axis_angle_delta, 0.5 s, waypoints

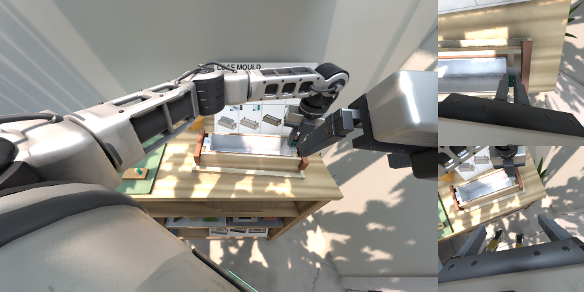R 313 -58 318, 38 14 -91, 34 -94 0, 110. L 529 -9 118, -1 0 -100, 18 -98 0, 12. Base. Head 30 48. Camera 108 40 478, 58 34 -74, 50 -87 0

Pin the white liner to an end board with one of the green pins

right position: 0.0 0.0 0.0
left position: 0.0 0.0 -0.8; rotation: 0.65 0.76 0.01 0.1; gripper: 0.0
base: 0.0 0.0 0.0
